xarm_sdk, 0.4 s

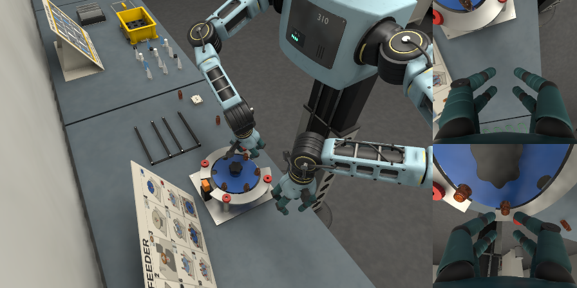R 306 19 968, -32 -13 -94, 38 -92 0, 29, tips 18 -22 131, 19 23 131, -19 22 131, -19 -22 132. L 352 281 1031, 0 0 -100, -95 31 0, 28, tips 19 22 131, 19 -22 132, -19 -22 131, -19 22 131. Base. Camera 718 538 1753, -31 -57 -76, -87 50 -2
right.set_servo_cartesian([306.5, 19.2, 967.8, -179.8, 20.0, 22.5])
right.set_gripper_position(217)
right.move_thumb(18.4, -22.2, 130.9)
right.move_index(18.6, 22.5, 130.7)
right.move_middle(-18.6, 22.3, 131.2)
right.move_ring(-18.6, -21.9, 131.5)
left.set_servo_cartesian([351.6, 281.1, 1030.8, 179.8, -0.1, -108.0])
left.set_gripper_position(214)
left.move_thumb(18.9, 22.1, 131.1)
left.move_index(18.6, -22.2, 131.7)
left.move_middle(-18.6, -21.7, 131.5)
left.move_ring(-18.6, 21.7, 131.4)
base.move(0.0, 0.0, 0.0)

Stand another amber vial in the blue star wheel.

right.set_servo_cartesian([306.2, 18.9, 972.9, -179.8, 20.1, 22.5])
right.set_gripper_position(213)
right.move_thumb(18.4, -22.7, 131.1)
right.move_index(18.6, 22.2, 130.7)
right.move_middle(-18.6, 22.6, 130.9)
right.move_ring(-18.6, -22.7, 131.6)
left.set_servo_cartesian([351.6, 281.0, 1030.8, 179.7, -0.1, -108.0])
left.set_gripper_position(217)
left.move_thumb(18.9, 21.9, 131.1)
left.move_index(18.6, -23.1, 131.6)
left.move_middle(-18.6, -21.4, 131.4)
left.move_ring(-18.6, 21.2, 131.4)
base.move(0.1, 0.1, 0.0)
